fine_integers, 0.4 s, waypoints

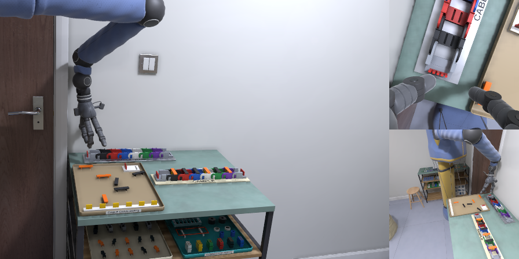R 667 -115 96, 8 -12 -99, -41 -91 8, 95, tips 0 -38 177, 15 127 155, -15 33 178. Base. Camera -618 -1372 717, 83 48 -29, 52 -85 10
66728,-11479,9579,29686,-6284,1567,9505,0,-3788,17673,1517,12657,15511,-1517,3275,17804,0,0,0

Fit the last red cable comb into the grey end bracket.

66732,-11485,9579,29687,-6280,1572,10573,0,-6289,17673,1517,6657,17711,-1517,6075,17804,-5,-9,-6
